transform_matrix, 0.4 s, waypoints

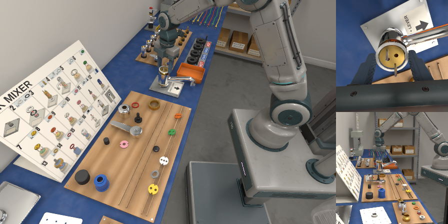R 475 -321 107, 1 -1 -100, -79 61 -1, 52. Camera 499 431 641, -6 -66 -75, -100 -1 9
matrix: -0.615 -0.789 0.011 0.475 -0.789 0.615 -0.007 -0.321 -0.001 -0.013 -1.000 0.107; gripper: 0.052

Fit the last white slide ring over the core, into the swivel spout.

matrix: -0.615 -0.789 0.010 0.475 -0.789 0.615 -0.007 -0.322 -0.001 -0.013 -1.000 0.097; gripper: 0.047
